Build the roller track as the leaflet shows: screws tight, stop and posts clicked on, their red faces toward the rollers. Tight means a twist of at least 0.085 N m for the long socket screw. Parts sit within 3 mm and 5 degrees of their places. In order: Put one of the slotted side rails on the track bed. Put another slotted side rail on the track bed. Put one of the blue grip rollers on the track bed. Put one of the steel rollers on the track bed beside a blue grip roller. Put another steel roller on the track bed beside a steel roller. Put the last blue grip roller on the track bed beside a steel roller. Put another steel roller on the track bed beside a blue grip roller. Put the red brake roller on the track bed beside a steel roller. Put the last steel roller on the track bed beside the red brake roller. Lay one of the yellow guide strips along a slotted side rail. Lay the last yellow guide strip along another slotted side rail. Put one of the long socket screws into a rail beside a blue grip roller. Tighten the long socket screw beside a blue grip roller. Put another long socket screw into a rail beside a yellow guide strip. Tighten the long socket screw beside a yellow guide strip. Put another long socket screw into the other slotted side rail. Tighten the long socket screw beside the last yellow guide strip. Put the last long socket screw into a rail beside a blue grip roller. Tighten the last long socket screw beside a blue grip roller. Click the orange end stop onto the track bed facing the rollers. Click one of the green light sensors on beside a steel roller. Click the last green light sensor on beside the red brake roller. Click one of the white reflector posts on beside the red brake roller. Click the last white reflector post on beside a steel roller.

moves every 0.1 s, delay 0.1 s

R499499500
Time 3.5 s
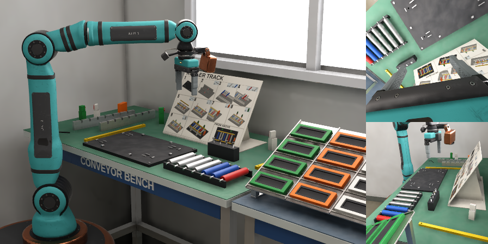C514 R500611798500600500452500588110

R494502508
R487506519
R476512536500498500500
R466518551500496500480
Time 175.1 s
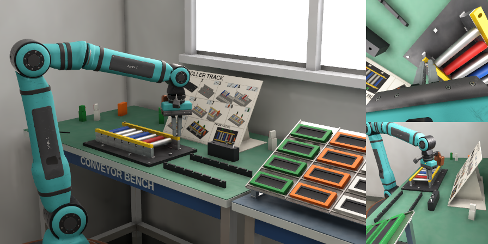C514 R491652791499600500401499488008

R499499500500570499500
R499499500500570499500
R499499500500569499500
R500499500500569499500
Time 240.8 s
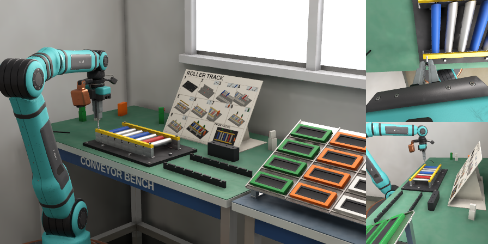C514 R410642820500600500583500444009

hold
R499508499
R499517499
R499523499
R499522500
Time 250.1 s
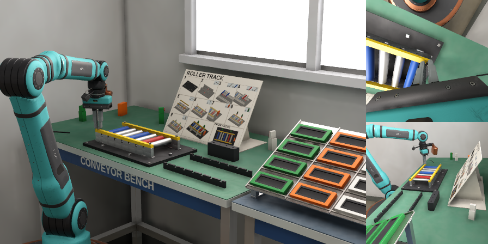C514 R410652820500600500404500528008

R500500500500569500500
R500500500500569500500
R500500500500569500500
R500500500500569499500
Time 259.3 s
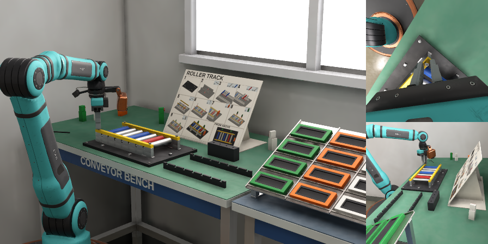C514 R410652820500600500475500597018

R500499500500431500500
R499499499500430500500
R499499499501430500500
R499499499501431500500
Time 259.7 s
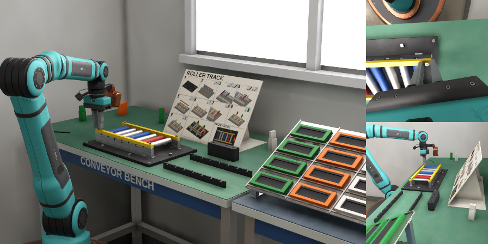C514 R410652821500600500412500547018

R500499500500431500500
R500499500500431500500
R500499500500431500500
R499499500500431500500
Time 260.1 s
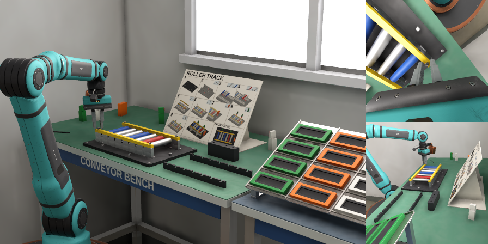C514 R410652820500600500406500466018

R499500500500431500500
R499500500499430500500
R499500499499430500500
R499499499500430499500
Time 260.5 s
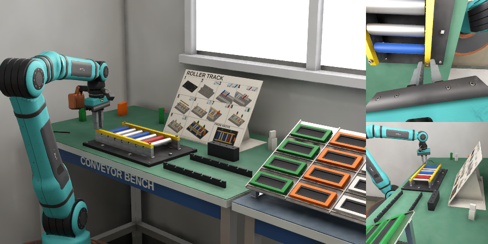C514 R410652821500600501461501408018

R499499500500431500500
R500499500500431500500
R500499500499431500500
R500499500500435499482
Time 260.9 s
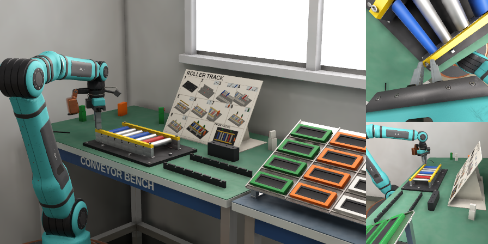C514 R410652820500600501542501409018

R499499500500454499500
R499499500500476499500
hold
hold
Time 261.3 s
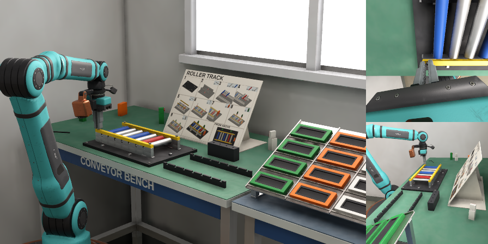C514 R410652821500600501586500450008

hold
R499500499500523500500
R499500499500546500500
R499500499500564500500
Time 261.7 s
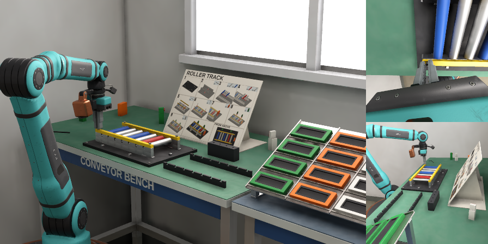C514 R410652821500600500584500446008

R499500500500569501500
R499500500500570501500
R499500500501569501500
R499500500501569500500
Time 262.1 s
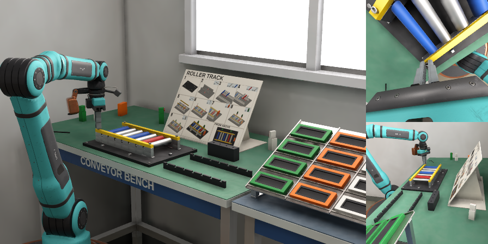C514 R410652820500600500521500402008

R499500500501569500500
R499500500501569500500
R499500500501569500500
R499500500501569500500
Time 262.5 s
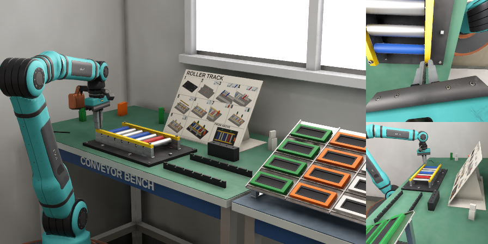C514 R410652820500600500443500418008

R499500500501570500500
R499500500500570500500
R499500500500570500500
R499500500500569500500
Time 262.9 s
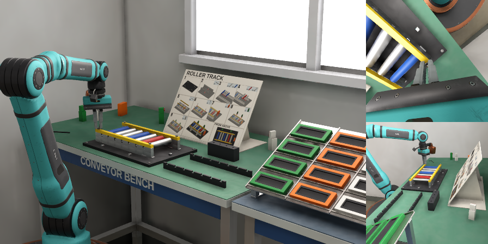C514 R410652820500600500401500487008

R500500500500569500500
R500500500500569500500
R500500500500569499500
R500500500500569499500
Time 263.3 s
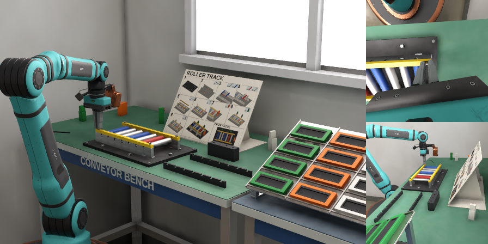C514 R410652820499600500424499565008

R500500500500569499500
R500500500500570500500
R500500500500570500500
R500500500500569500500
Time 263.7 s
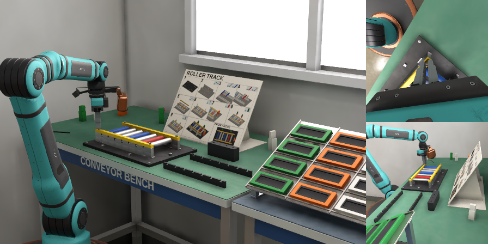C514 R410652820500600500496500600008

R500500500500569500500
R500500500500569500500
R500500500500569500500
R500500500500569500500
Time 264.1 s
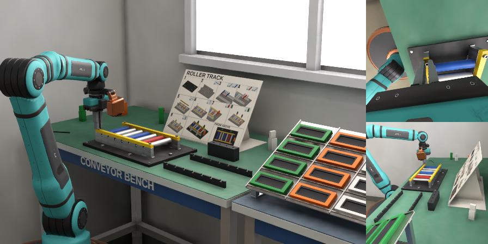C514 R410652821500600501571499570008

R500500499500566501510
R500500499500547501500
hold
R499499500
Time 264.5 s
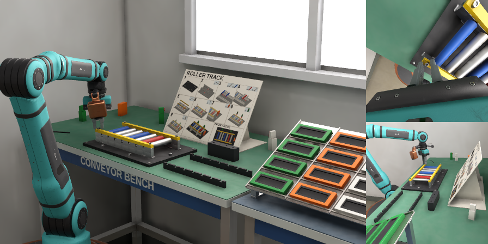C514 R411653820500600501600500501018

R499499500500497500500
R499499500500477500500
R499499500500455499500
R499499500500437499500
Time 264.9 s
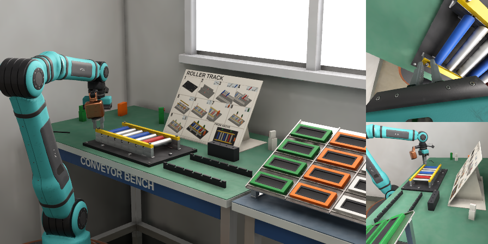C514 R410653820500600501600500502018

R499499500500431499500
R499499500500430500500
R499499499500431500500
R499499499500431499500
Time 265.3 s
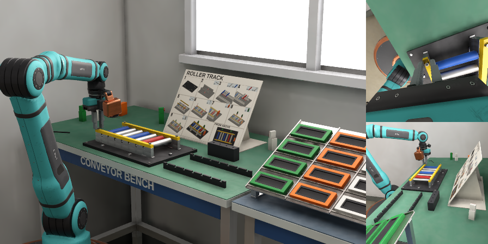C514 R410653821500600500570500571018

R499499499500431499500
R500499500500431499500
R500500500500431500500
R500500500500431500500
